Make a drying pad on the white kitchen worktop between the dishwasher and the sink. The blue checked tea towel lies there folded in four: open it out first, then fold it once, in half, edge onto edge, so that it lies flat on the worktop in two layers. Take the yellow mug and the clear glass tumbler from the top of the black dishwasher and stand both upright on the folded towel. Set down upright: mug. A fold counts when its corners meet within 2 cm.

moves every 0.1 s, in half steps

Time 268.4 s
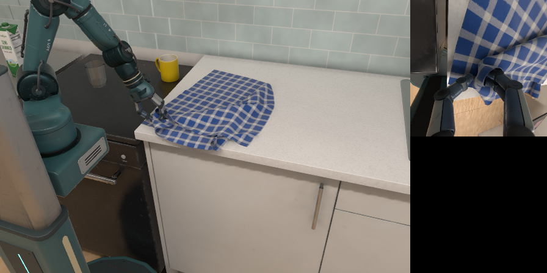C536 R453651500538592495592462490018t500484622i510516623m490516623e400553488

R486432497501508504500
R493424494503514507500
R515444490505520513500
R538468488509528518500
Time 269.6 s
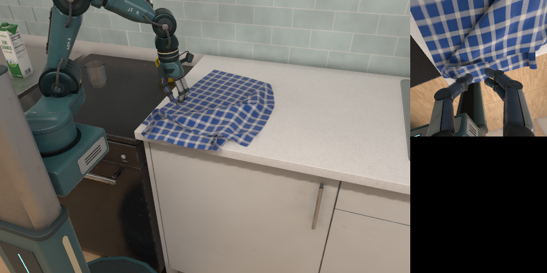C536 R472633493506600497577493437018t500484622i510516623m490516623e419553485

R560498477505536509500
R563500474504538505500
R562502472503538501500
R562504472502538499500
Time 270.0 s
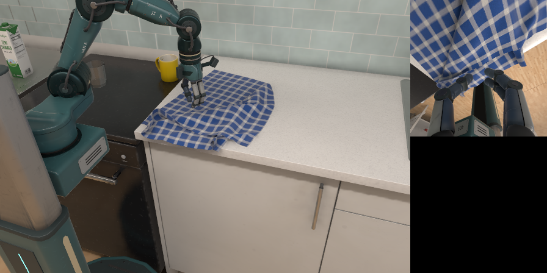C536 R486633488499600500554500416018t500484622i510516623m490516623e433557483

R562506472499538498500
R564506471499540498500
R564506471501540497500
R564506471502538499500
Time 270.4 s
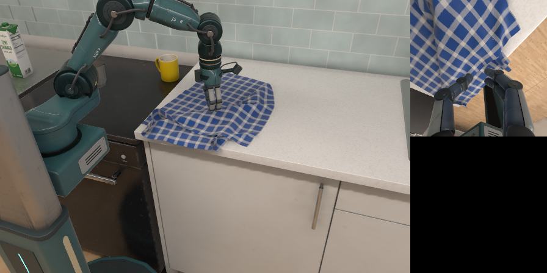C536 R500634482499600500528500404018t500484622i510516623m490516623e445562480

R562504472500538500500
R563504474499538498500
R563504474499538498500
R562506472501538497500
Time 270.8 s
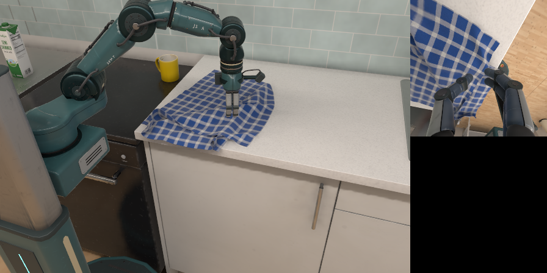C536 R514635477499600500500500400018t500484622i510516623m490516623e458569476

R566514470501536497500
R566520470500532500500
R555526477500520500500
R540528482
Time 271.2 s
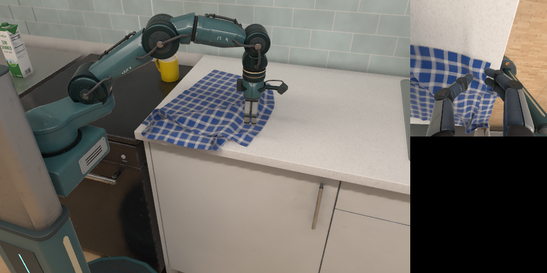C536 R528640471499600500478500403018t500484622i510516623m490516623e471578471

R520516490
hold
hold
hold
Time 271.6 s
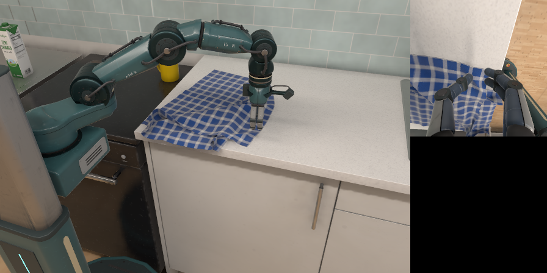C536 R530642470499600500477500403018t500484622i510516623m490516623e473581470

hold
R497498499
R496498500
hold
hold
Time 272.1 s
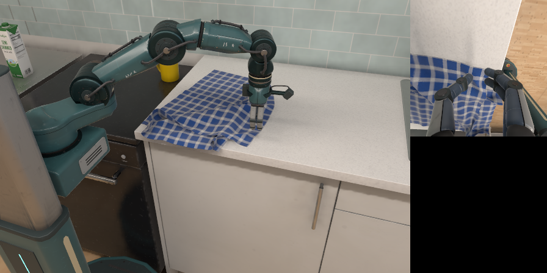C536 R530642470499600500478500403018t500484622i510516623m490516623e473580470

hold
R474490504500486500500t500492500i500508500m500508500
R452482508499472498500t500486500i500514500m500514500
R439478513499466498500
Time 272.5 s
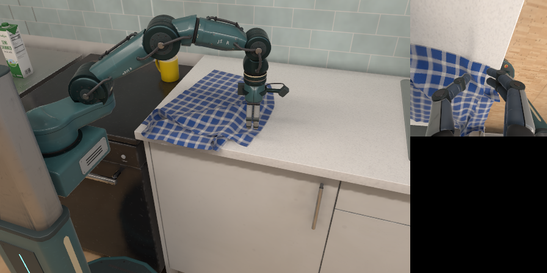C536 R526640471500600500487500401030t500477623i510522623m490522623e468576471

R439478513500464500500
R440480510500462500500
R440482510500462500500
R436486512500464500500
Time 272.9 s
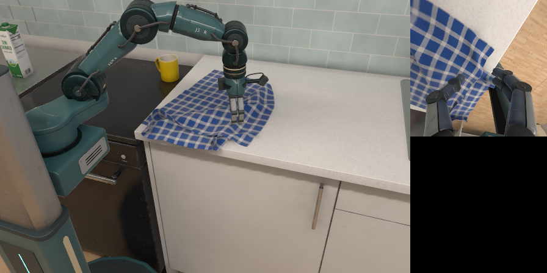C536 R513636474501600500515500401045t500470622i510530623m490530623e456567475

R430490512501464502500
R423496512501464502500
R421500513500464500500
R421502511498464501500
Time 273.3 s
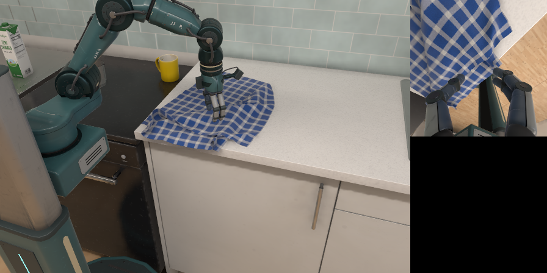C536 R497636477501600501541500409046t500470622i510530623m490530623e442560478

R421502511499464503500
R421502513501464502500
R421502513501464502500
R423502512501464502500
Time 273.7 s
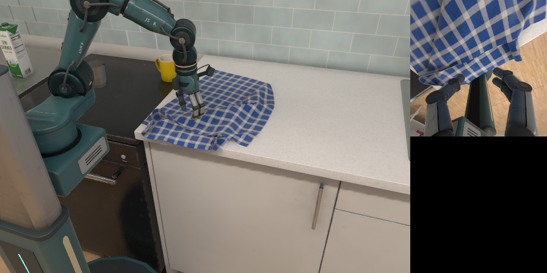C536 R480636480501600501564500423046t500470622i510530623m490530623e428555480

R423500512500462500500
R423500510498462501500
R421504511499464503500
R424508514501468502500
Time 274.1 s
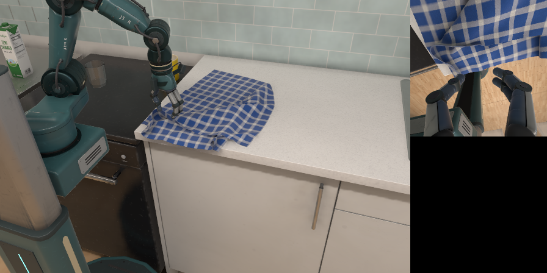C536 R464637483501600500582500443046t500470622i510530623m490530623e414551481

R428512515501474502500
R441518514501484502500
R457520512
R479514506
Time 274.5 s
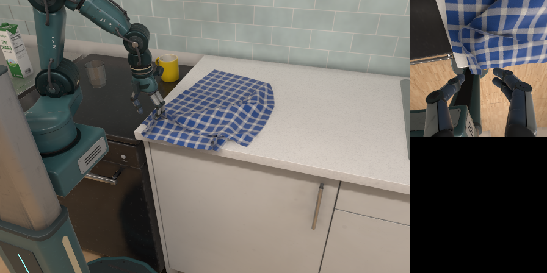C536 R452640486500600501589500454046t500470622i510530623m490530623e404550482

hold
hold
hold
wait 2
R503500497
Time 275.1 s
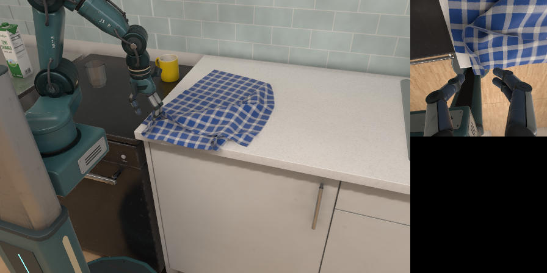C536 R450641486500600501589500454046t500470622i510530623m490530623e404550482

R506500498
R504500499
hold
hold
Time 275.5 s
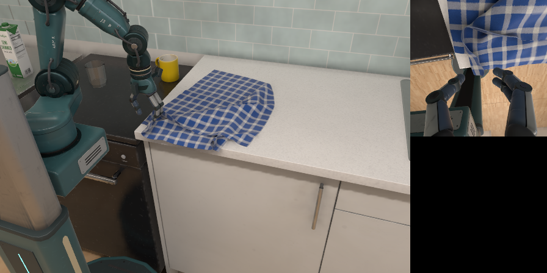C536 R450641486500600501589500454046t500470622i510530623m490530623e405550482

R497520499497498499500
R494540502497498497500
R494548502e519512505
R496546501499500498500e521512505
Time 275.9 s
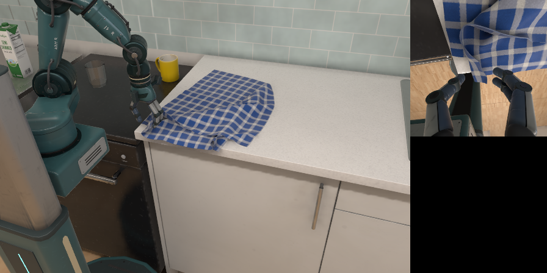C536 R449649487501600499589499455046t500470622i510530623m490530623e408551483

R497536499e521510505
R499526498e517506504
R501514497e511504500
Re503500501
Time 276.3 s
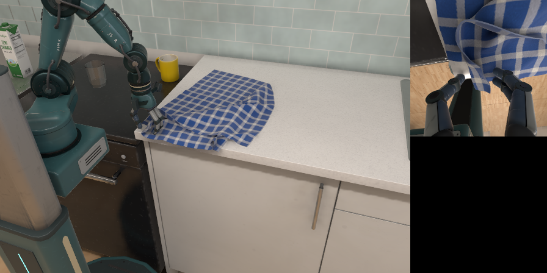C536 R449654487502600499589498455046t500470622i510530623m490530623e412553483

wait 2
Rt500505500i500495500m500495500
hold
Rt500505500i500495500m500495500
Rt500506500i500495500m500495500
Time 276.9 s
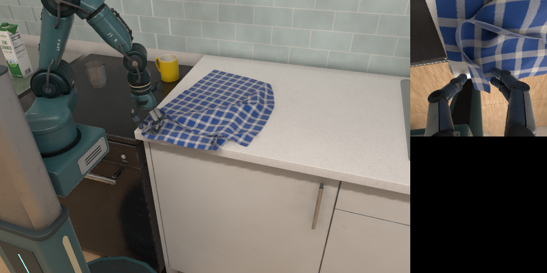C536 R449654487502600499589498455038t500473622i510526623m490526623e411553484

Rt500506500i500495500m500495500
Rt500506500i500495500m500495500
Rt500506500i500495500m500495500
Rt500506500i500495500m500495500
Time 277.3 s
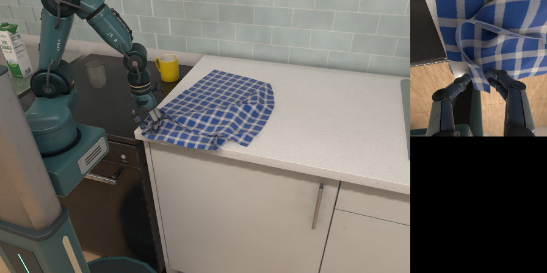C536 R449654487502600499589498455024t500481622i510520623m490520623e411553484

Rt500506500i500495500m500495500
Rt500506500i500495500m500495500
Rt500506500i500495500m500495500
Rt500506500i500495500m500495500
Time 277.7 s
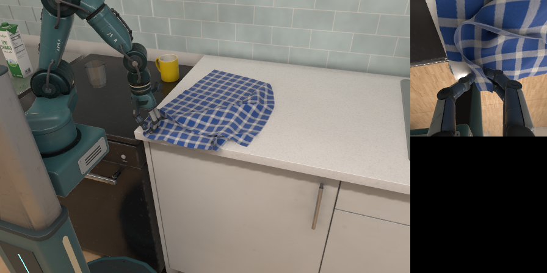C536 R449654487502600499589498455012t500488623i510515623m490514623e411553484

Rt500506500i500494500m500495500
Rt500506500i500494500m500495500
Rt500506500i500494500m500495500
Rt500506500i500494500m500495500
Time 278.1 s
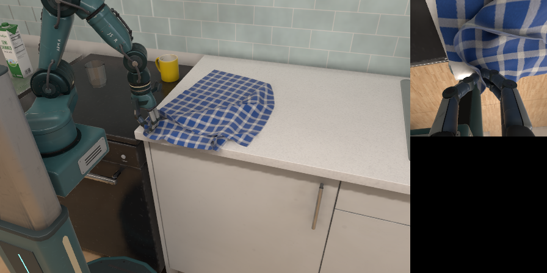C536 R449654487502600499589498455000t500494623i510509624m490509624e411553484

Rt500506499i500494499m500494499
Rt500503499i500492499m500493499
Ri500491498m500492499
Ri500496498m500492499
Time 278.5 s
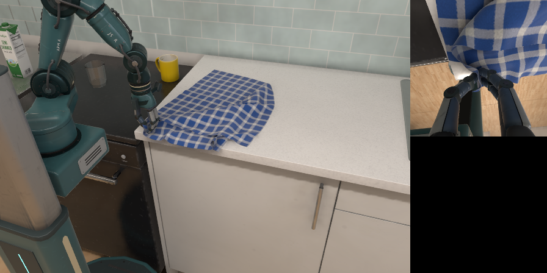C536 R449654487502600499589498455000t500493624i510507625m490507625e411553483

Rt500504498m500491498
Rt500516492i500487494m500488494
Rt500526484i500478489m500481489
Rt500533477i500472484m500475484
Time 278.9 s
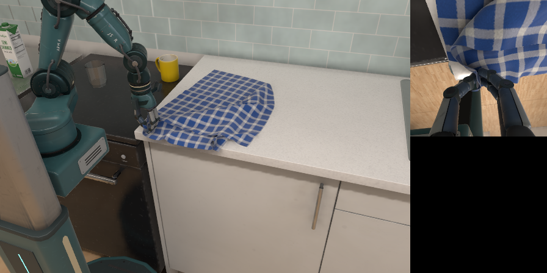C536 R449654487502600499589498455000t500493624i510506624m490507625e411553483

Ri500474485
hold
Rt500530479m500478487
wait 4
R516478498501502502500
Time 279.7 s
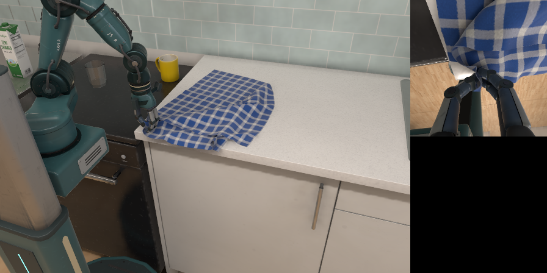C536 R449654487502600499589498455000t500496623i510506624m490504623e411553483

R532454499501504502500
R545438494503506501500
R555430487503506501500
R562430478501506502500
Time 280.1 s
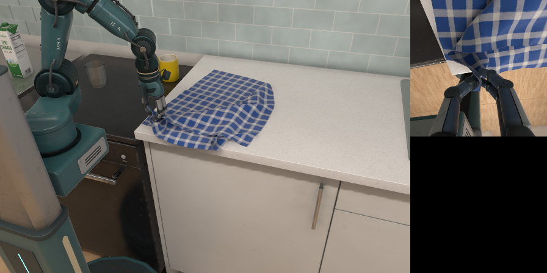C536 R457642486501600500587499452000t500496623i510506624m490503623e411552483

R566434470501506502500
R567436468
R567436468500504500500
R567436468500504500500
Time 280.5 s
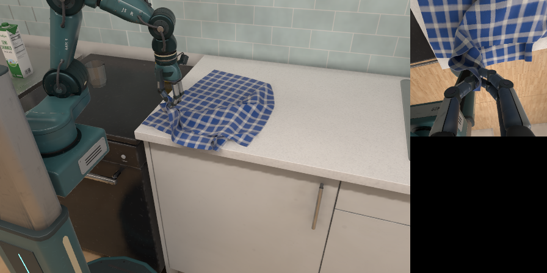C536 R471627480500600500586500449000t500496623i510506624m490503623e417552481

R567436468500506500500
R567436468
R566436466500504500500
R565436464500504500500
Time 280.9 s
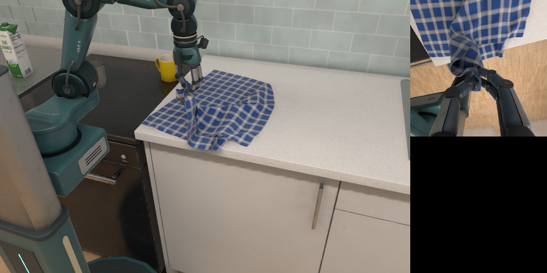C536 R485613474500600500584500446000t500496623i510506624m490503623e428553478

R565438464502506499500
R565438462
R565438462500504500500
R565438462500506500500t500529479
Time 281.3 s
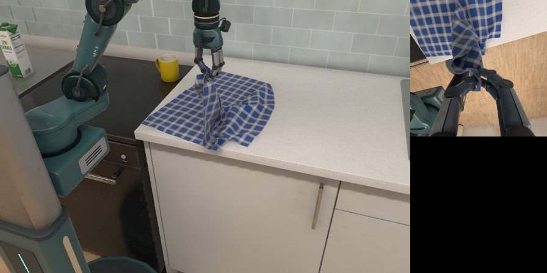C536 R499600466500600500582500443000t500496623i510506624m490503623e444556472

R565440462501506497500
R565450462503504490500
R564460460502504482500
R567478457503506473500e532508462
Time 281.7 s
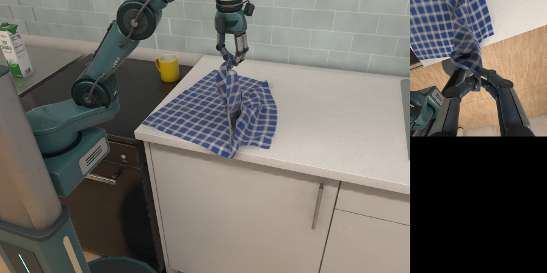C536 R513589459506600501580496440000t500496623i510506624m490503623e461562462

R570494454502508467500e516502470
R568502454500508468500
R566506455500506472500
R557506463500504478500
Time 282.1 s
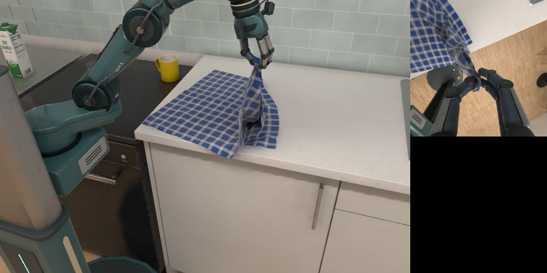C536 R529589449527596501574480436000t500496623i510506624m490503623e465564456

R543504473500504483500
R522500485
hold
R497498499499500498500
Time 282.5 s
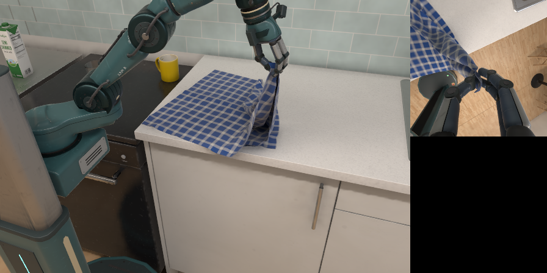C536 R535589445534594500571474435000t500496623i510506625m490503623e467566454

hold
hold
hold
hold
R496498501
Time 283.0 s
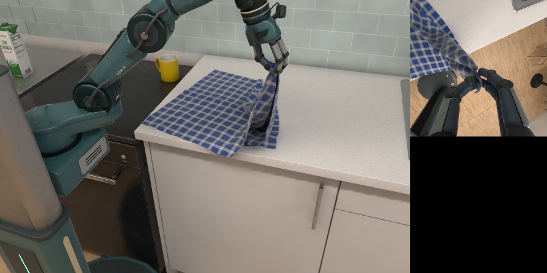C536 R535590445534594500571474435000t500496623i510506625m490503623e467566454

R494498502
R494498500
hold
hold
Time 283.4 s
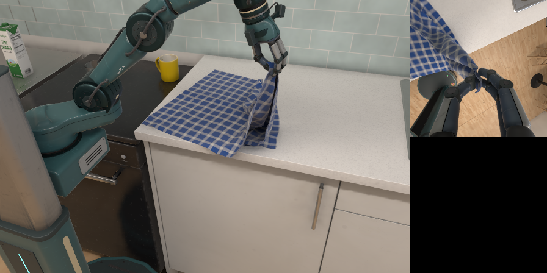C536 R534589445534594500571474435000t500496623i510506624m490503623e466565454

hold
R475500514501498508500
R453500529501498519500
R436498540499496526500
R431498544499494530500
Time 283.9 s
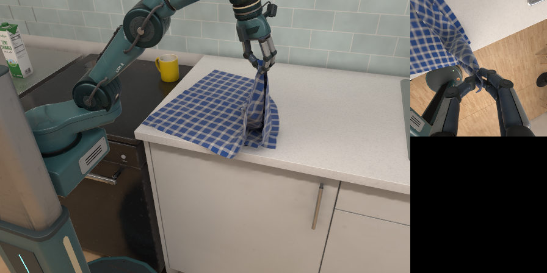C536 R526590450523597500575482436000t500496623i510506624m490503623e464563457

R430498546499492530500
R429500544499490530500
R430516542499492524500e456474530
R434534540499492515500
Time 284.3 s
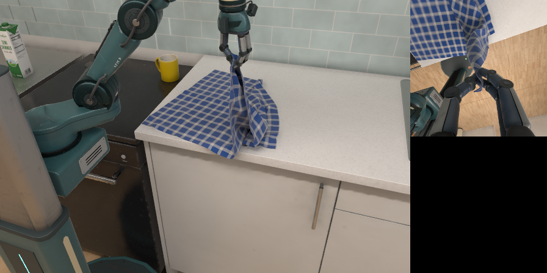C536 R512591460503600500581497441000t500496623i510506624m490503623e458560463

R435548538500494506500
R441556536501494502500
R442558533
R444558532500496500500
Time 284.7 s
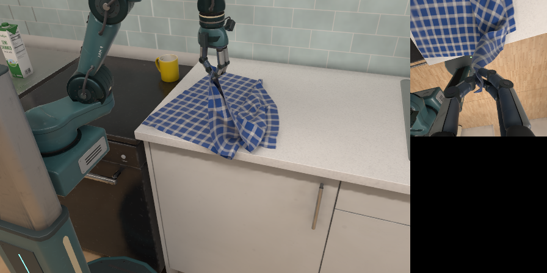C536 R499603468500600501583500444000t500496623i510506624m490503623e442554471

R444558532500496500500
R445558534498496501500
R445558534498496501500
R446558532500496500500
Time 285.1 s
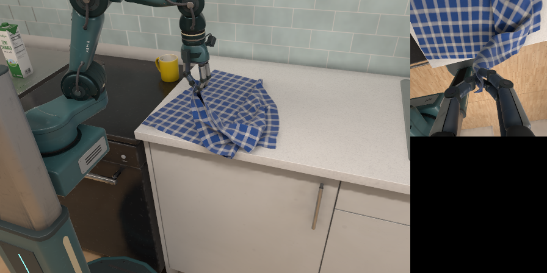C536 R489614474500600500584500447000t500496623i510506624m490503623e430551476

R448556531500496500500
R449552530500496500500
R458544525500496500500
R468532517
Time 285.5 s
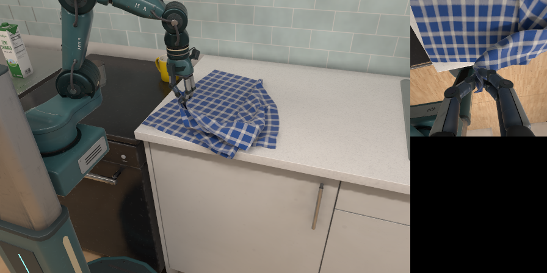C536 R477627482501600500586499449000t500496623i510506624m490503623e423550479

R484518508
hold
hold
hold
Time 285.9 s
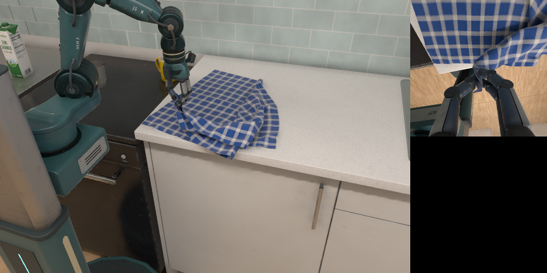C536 R475629483500600500586499450000t500496623i510506624m490503623e422550480

hold
hold
R501500497
hold
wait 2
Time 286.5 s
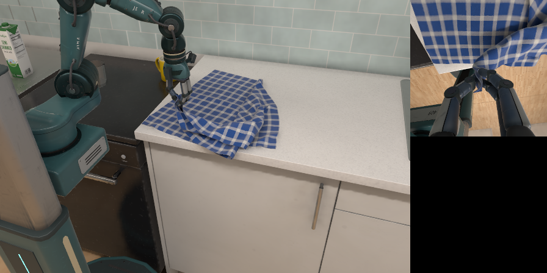C536 R475629483500600500586499450000t500496623i510506624m490503623e422550480

R482516509499496496500
R464534518496494491500
R454542524495494487500
R452544527493494488500
